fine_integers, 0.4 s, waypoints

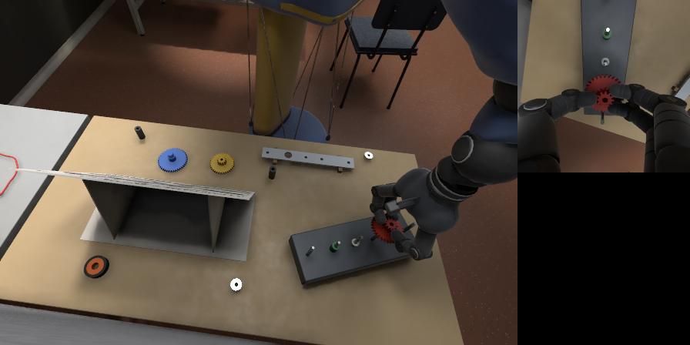R 593 -726 961, -1 -1 -100, -76 65 0, 16, tips 0 -22 158, 15 18 159, -15 17 160. Base. Camera 465 -1059 1472, -29 45 -85, 80 59 4
59309,-72575,96118,13047,-28472,18,1633,0,-2153,15779,1517,1752,15945,-1517,1709,15965,0,0,0

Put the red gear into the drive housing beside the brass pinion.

59514,-72337,94736,13096,-28584,-27,154,0,-1715,15547,1517,1362,15776,-1517,1289,15787,-1,2,4
